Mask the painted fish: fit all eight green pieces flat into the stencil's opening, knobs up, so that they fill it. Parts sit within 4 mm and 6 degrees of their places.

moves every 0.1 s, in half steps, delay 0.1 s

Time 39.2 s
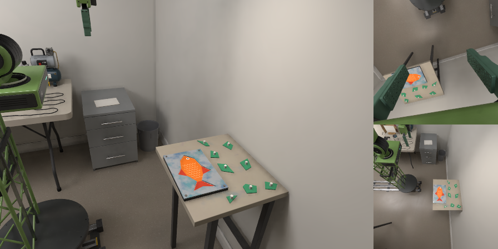C529 R402541506500600500468500595104e332388483

hold
B498500495
B491500484
B482500468
B474499453
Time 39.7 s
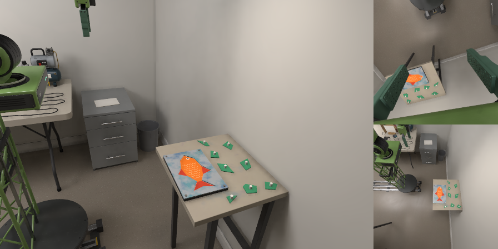C529 R400541501500600500472500596104e329388481

B468498441
B463497433
B461495429
B461493429
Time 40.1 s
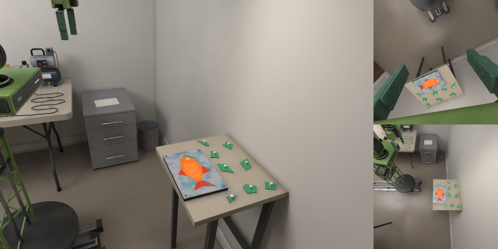C529 R389541476500600500491500600104e317388470

B465491433
B470490442
B476492454
B484494468
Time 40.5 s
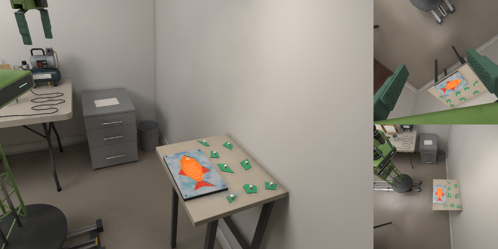C529 R376541453500600500509500600104e304388460

B493497484
hold
hold
hold
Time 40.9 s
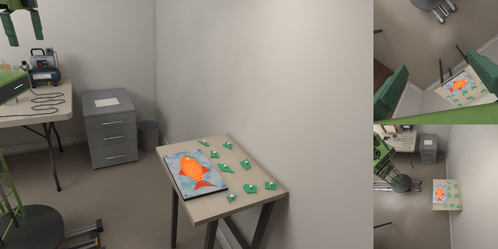C529 R375541450500600500512500599104e302388458

hold
hold
R514506499502506501500
R532512495503514504500
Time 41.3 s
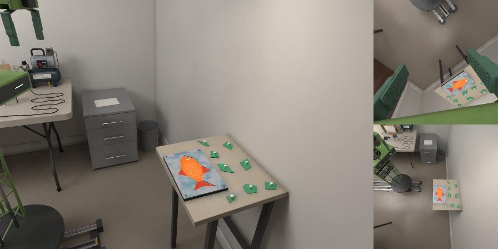C529 R375541450500600500513500599104e304388458

R554520493505522507500
R566524492507526508500
R578528490508532506500
R585532489508534506500
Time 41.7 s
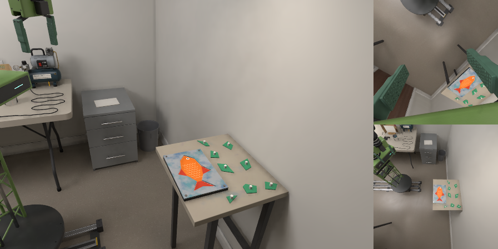C529 R389546448495600506532496595104e323391455

R590534489508536506500
R591534487506536506500
R589532487506536506500
R591532487507534504500
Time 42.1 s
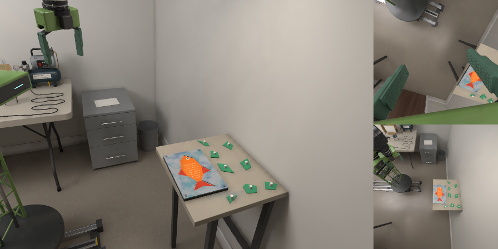C529 R408553445492599513557494582104e346397449

R591534487507534504500
R591534487507534504500
R591532487506534501500
R592532486506534501500
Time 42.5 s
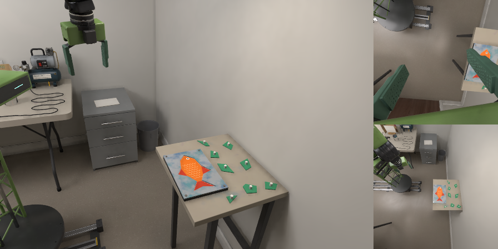C529 R428560442493598520576492565104e365405444

R591532487508534502500
R593534487508532502500
R593534487506532501500
R592532486506532501500
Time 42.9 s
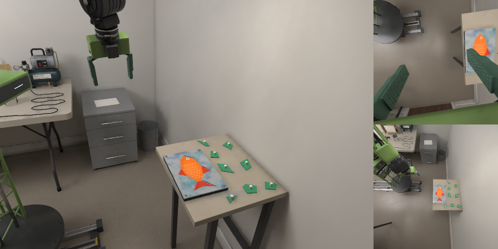C529 R448567439496596526589492544104e382414439

R592532486509532500500
R593532487509534500500
R593532487509532500500
R593532487509532500500
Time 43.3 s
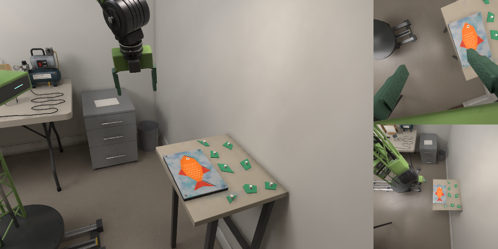C529 R468574436502595532597491521104e395425434

R593532484509532500500
R593532484509530500500
R592532486512530499500
R594532485512530499500
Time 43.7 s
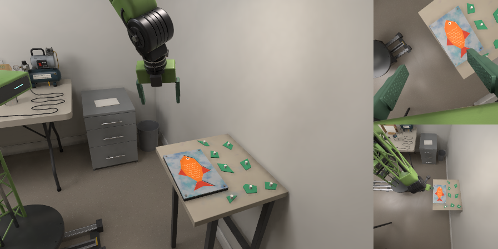C529 R488581433509592538600492497104e408437429

R594532482512530499500
R593532484512530499500
R593532484512530499500
R594532485512528499500
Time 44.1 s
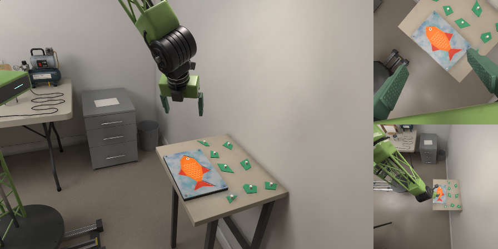C529 R508588429517589543597494475104e419450424

R594532485512528499500
R593530484513528498500
R585528485513526498500
R576524486513522498500
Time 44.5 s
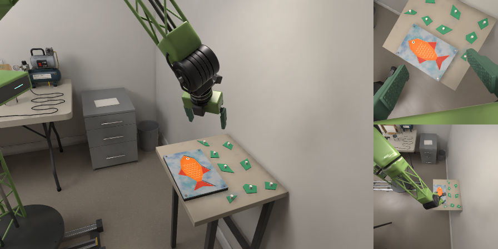C529 R527595426525585547590498456104e429463420

R559520491510518499500
R540512492507512499500
R521504495504506497500
hold
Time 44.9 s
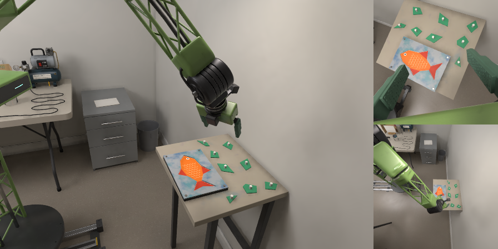C529 R537598424530582549585500447104e433471418

hold
hold
R502500501
hold
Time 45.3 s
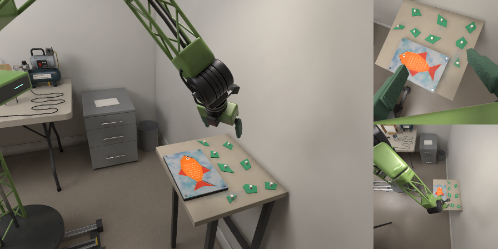C529 R537598424530582549585500447104e433471418

R500504500
R498512499e500512500
R500526500e500526500
R500538500e500538500
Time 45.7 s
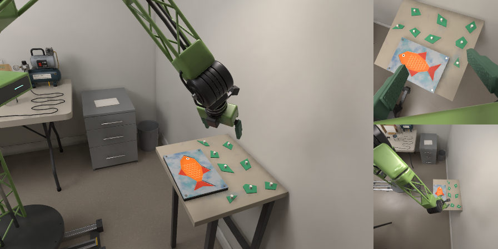C529 R537600424530582549585500447104e433472418

R500548500e502544501
R500550500e503548499
R500548500e502546501
R500544500e500544500
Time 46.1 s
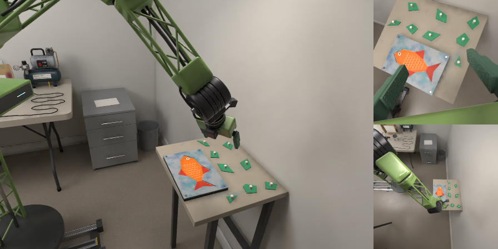C529 R537612424530582549585500447104e434484418

R500544500e500544500
R500544500e500544500
R500542500e500542500
R500540500e500540500
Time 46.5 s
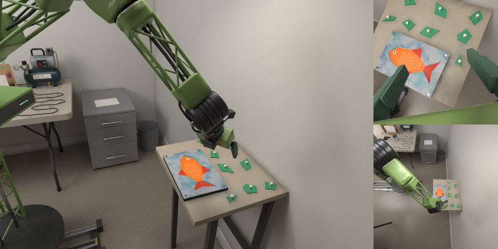C529 R537621424530582549585500447104e434493418

R500538500e500538500
R500538500e499538502
R500538500e499540502
R500542500e500542500
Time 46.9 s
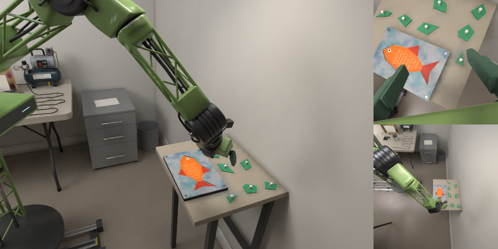C529 R537629424530582549585500447104e434501418

R500540500e500540500
R500530500e496534503
R500514500e495520502
hold
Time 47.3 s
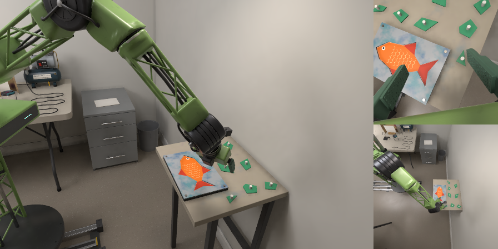C529 R537636424530582549585500447104e433508418

hold
hold
hold
R501504498500500500460
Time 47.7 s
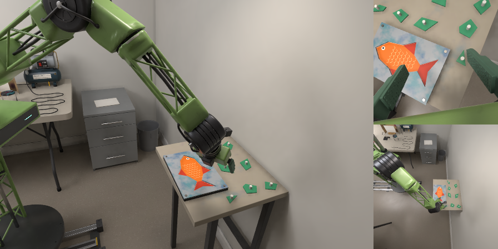C529 R537636424530582549585500447104e433508418

R508518493502500501460
R519536485503502499460
R533560477503502499460
R540572472505500498460
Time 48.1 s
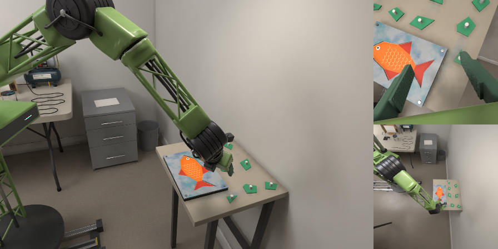C529 R539641422531581549585500447072e435512416

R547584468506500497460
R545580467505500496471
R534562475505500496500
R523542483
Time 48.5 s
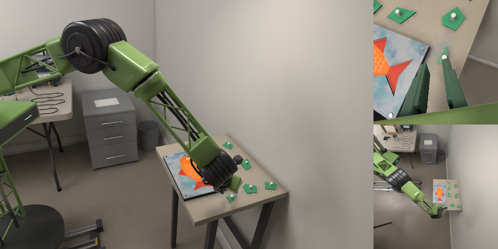C529 R549659415532578553585501447022e444535409

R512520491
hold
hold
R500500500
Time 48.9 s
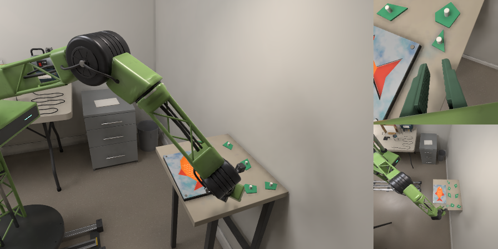C529 R551661414533578553585501447022e445539408

R502502501
R508502506
R516504513
R525502520
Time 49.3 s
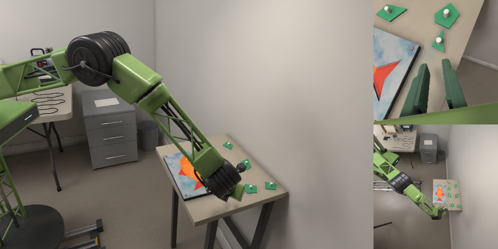C529 R552662415533578553585501447022e446540409

R533500522
R528498520
R519498515
R509498509
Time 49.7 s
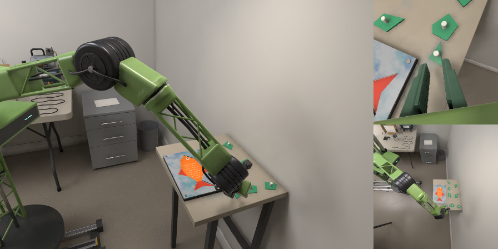C529 R558662419533578553585501447022e448543412

hold
hold
hold
R507512508
R513526518
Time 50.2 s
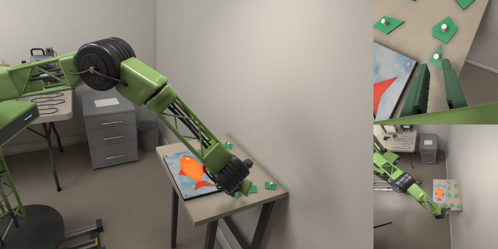C529 R559662420533578553585501447022e449544413

R516538525
R515538524
R514532521
R511524517
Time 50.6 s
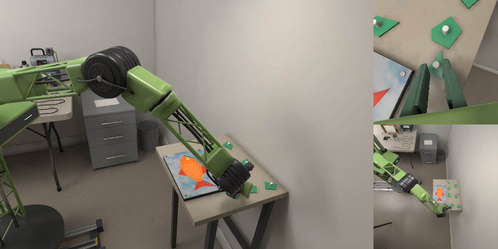C529 R562670425532578553585501447022e452552416

R505514512
R503510506
hold
hold
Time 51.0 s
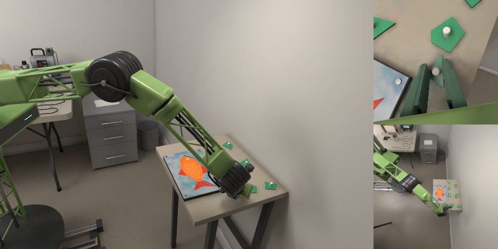C529 R563672427533578553585501447022e453554417

R500500500501500498478
hold
hold
hold
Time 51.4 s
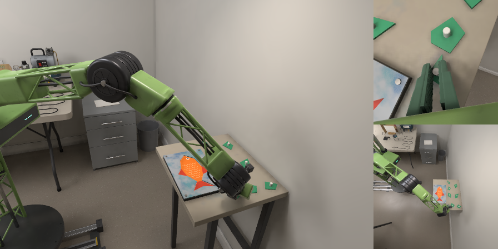C529 R563672427533578554585500447010e453553417

hold
hold
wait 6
R499490502
R499478502498502499500
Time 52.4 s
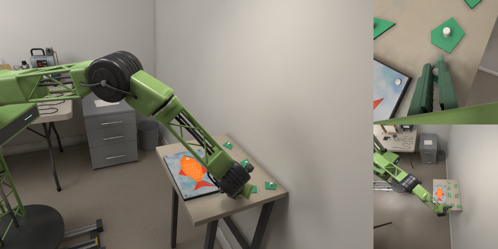C529 R563672427533578554585500447010e453553417

R499466502498506499500
R497462501500510500500
R494462499504518502500
R489468499504526505500
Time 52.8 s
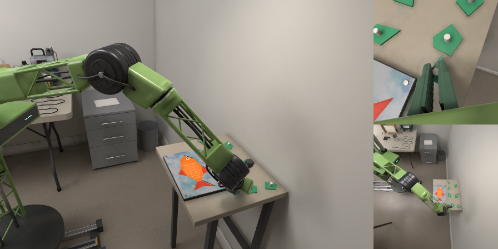C529 R563666427536578552582500443010e451547418

R488476498503532506500
R485486499503536506500
R485494499502538508500
R483500498502538508500
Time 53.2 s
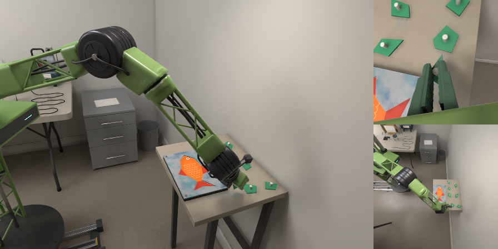C529 R560661427545578544565505424010e447534421

R485500499501538507500
R482502499501538507500
R482500499501538507500
R482500499501538507500
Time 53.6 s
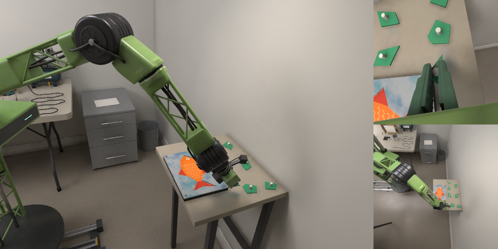C529 R556661427552580531540510409010e445526425

R483502498501536507500
R483500498499536506500
R481500497499538506500
R479502500500538504500
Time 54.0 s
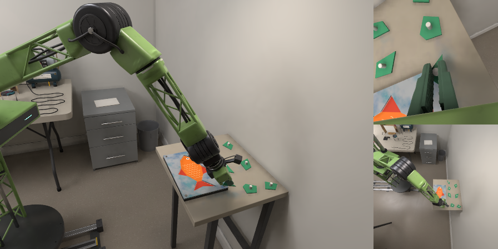C529 R553661426554582517513511402010e443521431

R479502498498536504500
R480500496497536505500
R480500499497538505500
R479502500497538505500
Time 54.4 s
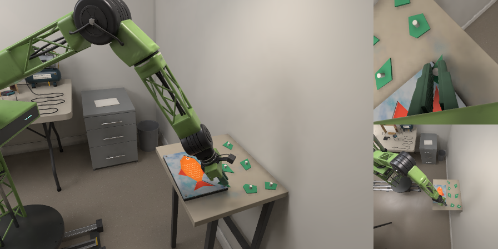C529 R548660425554584501486511402010e442517437

R478502499498536504500
R476500498496536503500
R477502497496536503500
R478502499496536503500
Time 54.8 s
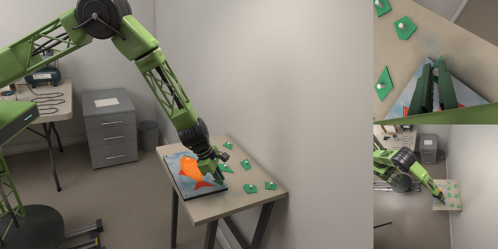C529 R544661425551585486459509409010e442515443

R478502499496536503500
R476500498495538502500
R476500498495538502500
R478500499495536502500
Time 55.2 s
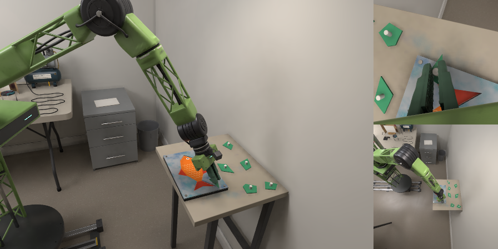C529 R539661425544585470436506423010e442514449

R478500499495536502500
R476500498495536502500
R477500501495536502500
R477498501495536502500
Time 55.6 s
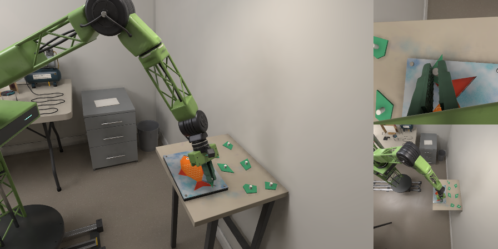C529 R534661424533584457418503443010e443516455

R475500500494538499500
R475500500494538499500
R476502503493536501500
R476502503495536502500
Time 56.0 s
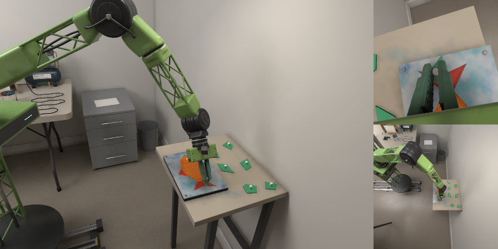C529 R529661425520582446405502467010e445518460

R475506500494538499500
R475508500493538501500
R478510502495534502500
R480510503495528502500
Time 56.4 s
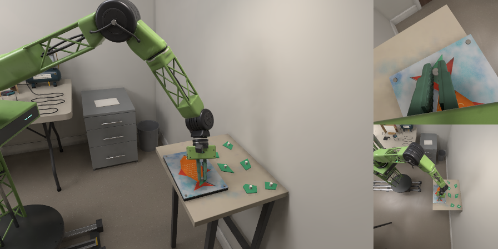C529 R524662425506580440400501491010e447522462

R486508501496520500500
R490506501497514501500
R496502500
hold
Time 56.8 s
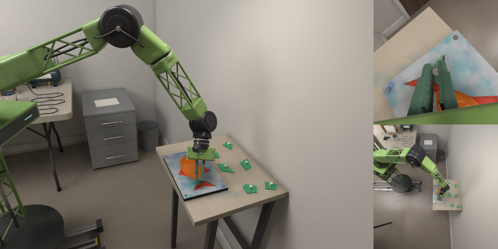C529 R520663425495578437400500508010e449526463

hold
hold
R500508500
R503514499
R503520499
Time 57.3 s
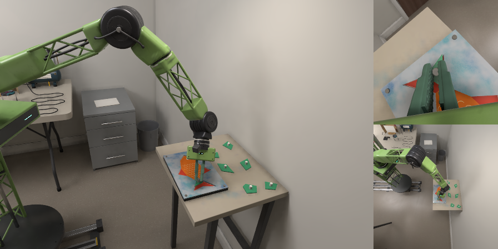C529 R520664425495578437400500508010e449527463

R500520500
R500516500
R500510500
R498506499
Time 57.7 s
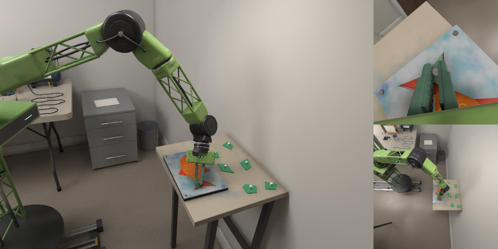C529 R521668425495578437400500508010e450530463

R497504496
R497502496500502500500
R499502497
hold
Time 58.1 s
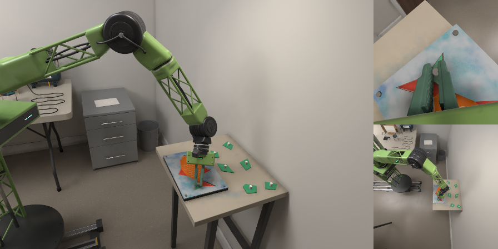C529 R520669425495578437400500509010e450530463

hold
R500502500500500500514
R500502500500500500512
hold
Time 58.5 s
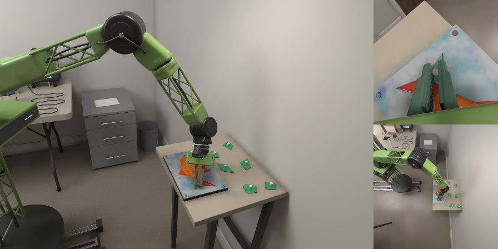C529 R520669425494578437400500509016e450531463

hold
R498494499501500498500
R498480499
R501466503501496498500
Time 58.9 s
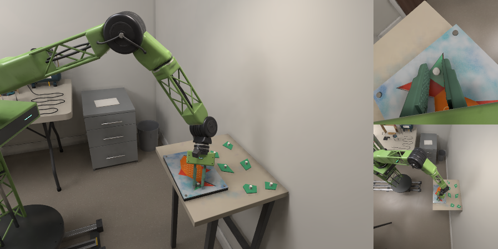C529 R520668425495578438400501509022e450529463

R503462511501488498500
R506468519503480499500
R507474524504472502500
R508484527504468505500
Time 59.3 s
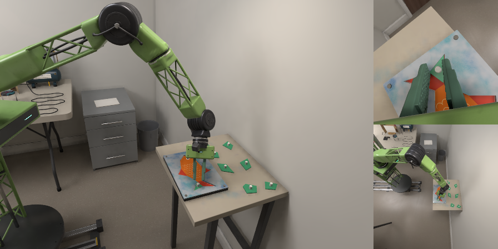C529 R521661427502579438400501498022e446521465

R509494530504464505500
R512498533504462505500
R509500534504462505500
R511500535506462506500
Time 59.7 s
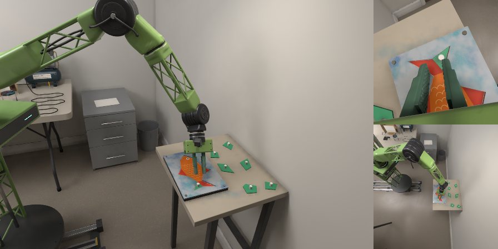C529 R523659434515581443404498471022e443516467

R509500534506462506500
R508500536505462503500
R508502536505462503500
R508502536504464505500
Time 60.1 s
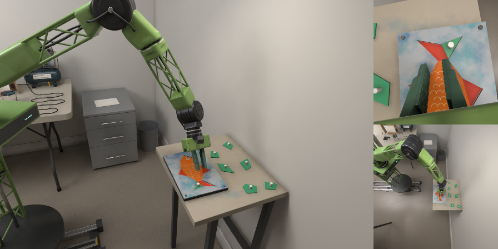C529 R525659442528583452416497446022e441512468

R509502534504464505500
R510500537504462505500
R508500536505462503500
R507500538505464503500
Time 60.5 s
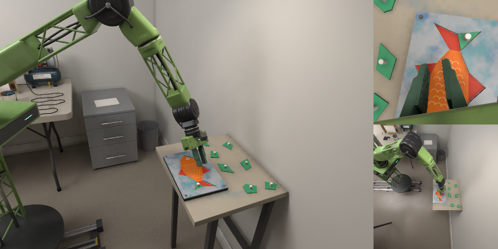C529 R527660450536586464435496425022e439509469

R508500536505464503500
R508500536505462503500
R505502537505462503500
R505502537505464503500
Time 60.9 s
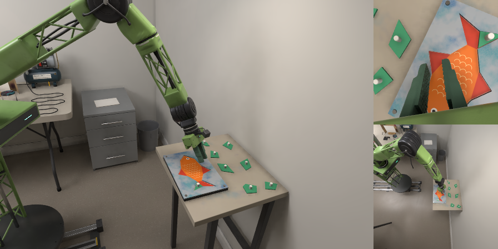C529 R528660456542587476454497411022e438508468

R505500537504464502500
R505500537504462500500
R504500539504462500500
R507500538504464500500
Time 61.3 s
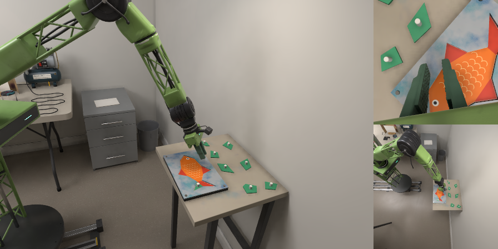C529 R529660466546589492484499401022e438507467

R507498538504464500500
R504498539504462500500
R504500539504462500500
R504500539503462499500
